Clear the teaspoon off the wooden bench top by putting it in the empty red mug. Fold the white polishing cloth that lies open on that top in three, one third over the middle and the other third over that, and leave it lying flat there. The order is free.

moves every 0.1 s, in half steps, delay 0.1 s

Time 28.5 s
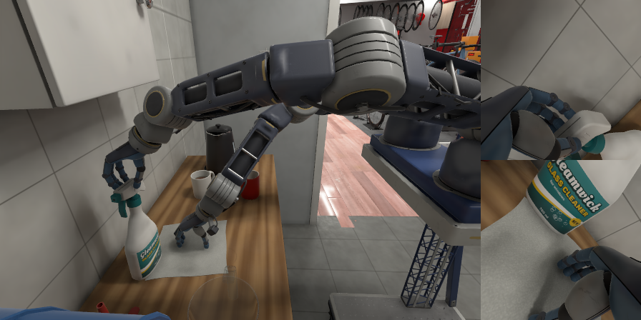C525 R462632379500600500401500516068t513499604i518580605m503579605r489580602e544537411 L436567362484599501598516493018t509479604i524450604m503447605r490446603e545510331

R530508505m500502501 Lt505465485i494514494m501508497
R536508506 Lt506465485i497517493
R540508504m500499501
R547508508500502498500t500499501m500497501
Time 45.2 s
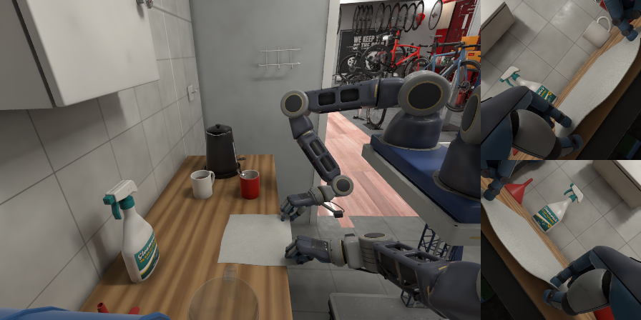C525 R536633406444582489420443485000t513530604i513547606m505536563r492534556e553549460 L533633365446582519577557473008t513478604i513452606m505463563r492466556e581562281

Rt500504500i501495499 Li501506499
Rt500505500i501495499 Lt500499500
Rt500506500 Lt500493499i501505498m500500499r500500499
Rt500507499i501494498 Lt501488497i502510496m500500497r500500497
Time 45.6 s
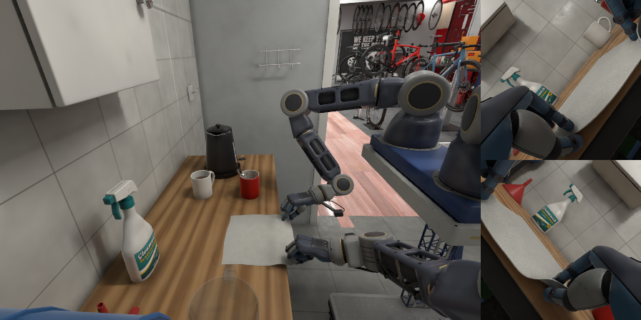C525 R536633406444582489420443485000t513532605i514545606m505536563r492534556e553548460 L533633365446582519577557473005t513478604i514459605m505463563r492466556e581562281

Rt500508499 Lt501485496i502512495
Rt501508497i501492497m500500499r500500499 Lm500500497
Rt501513495i502486495m500500497r500500497 Lt501485496i501513494m500500497r500500498
Rt502518493i503481492 Lt501484496r500500498
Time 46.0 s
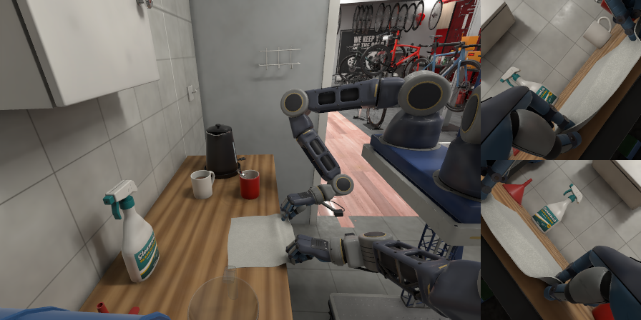C525 R536633406444582489420443485000t513535606i514545606m505537563r492534556e553548460 L533633365446582519577557473000t513474604i515462604m505463560r492466553e581562281

Rm500500497 Lm500500497r500500498
Rm500500497r500500498 Li502513493r500500498
Rt501518493r500500498 Lt502484495m500500497r500500498
Rm500500497r500500498 Lt502484495r500500498
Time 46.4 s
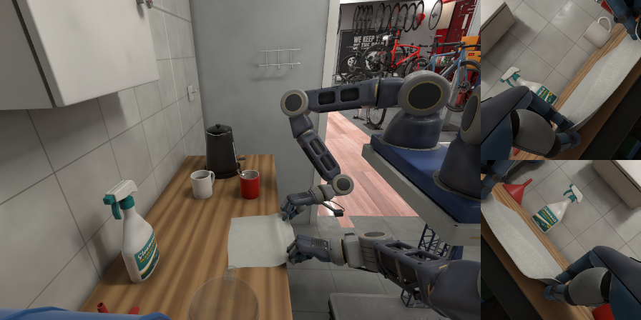C525 R536633406444582489420443485000t513535605i514542605m505537560r492534553e553548460 L533633365446582519577557473000t512473604i515461604m505463556r492466551e581562281

Rr500500498 Lm500500498r500499498
Rm500500497r500500498 Li502515493m500499498
Rr500500498 Lr500499499
Rm500500498r500501498 Lr500499499
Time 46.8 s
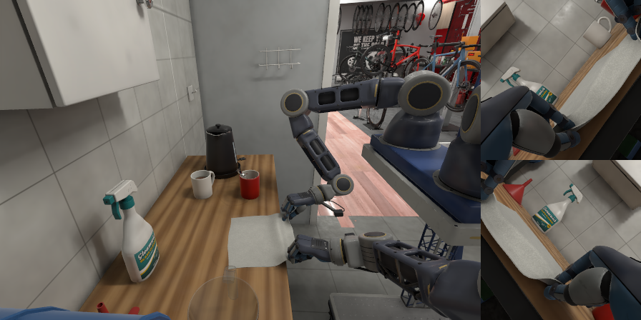C525 R536633406444582489420443485000t513535605i514543605m505538557r492534550e553548460 L533633365446582519577557473000t512473604i515461604m505463554r492465548e581562281

Rm500500498
Rm500500498 Lr500499499
Rm500500498r500501499 Lt503483495
hold
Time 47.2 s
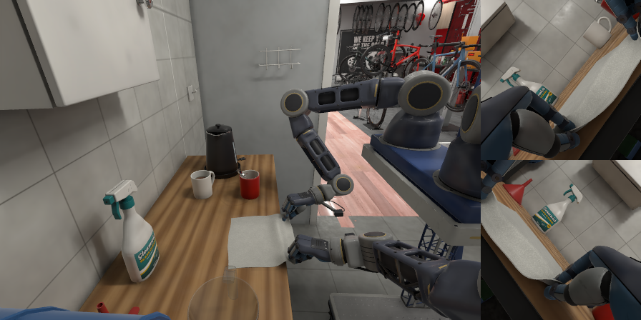C525 R536633406444582489420443485000t513535605i514542605m505538554r492535548e553548460 L533633365446582519577557473000t510474605i515462604m505462553r492464547e581562281

hold
hold
hold
hold
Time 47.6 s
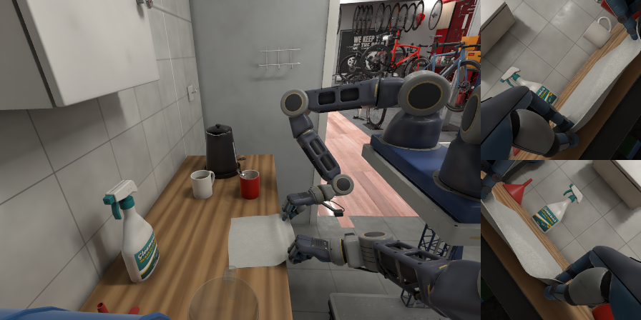C525 R536633406444582489420443485000t513535605i514542605m505538553r492536547e553548460 L533633365446582519577557473000t509472605i515462604m505462553r492464547e581562281

hold
hold
Lt505484495
hold
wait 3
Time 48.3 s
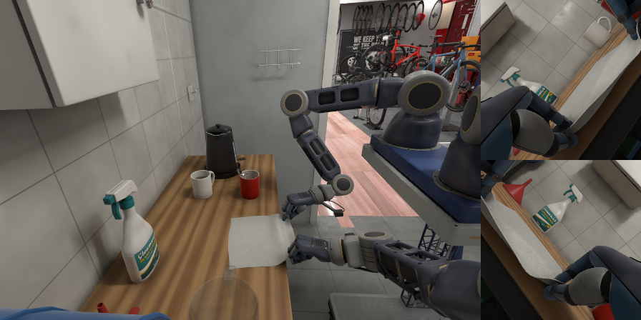C525 R536633406444582489420443485000t513535605i514542605m505538553r492536547e553548460 L533633365446582519577557473000t508472604i515463604m505462553r492464547e581562281

hold
hold
hold
hold
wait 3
